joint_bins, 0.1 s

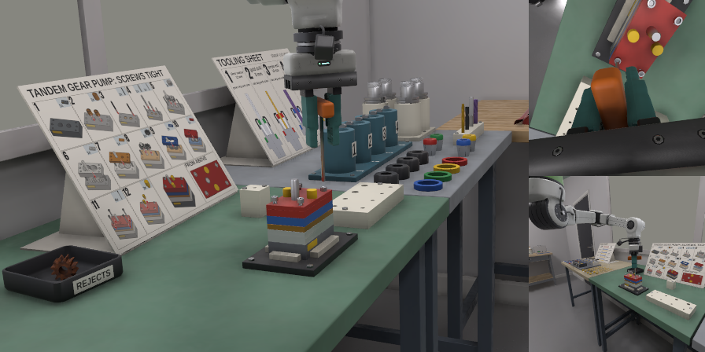R joints -13 98 104 114 -92 -74 -25, 619 -257 1008, 0 0 -100, 96 27 0, 21. Torso joints 478. Base. Camera 612 724 1169, 10 -97 -21, -99 -8 -6

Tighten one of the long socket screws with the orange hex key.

129 128 128 128 128 128 83 0 128 128 128 128
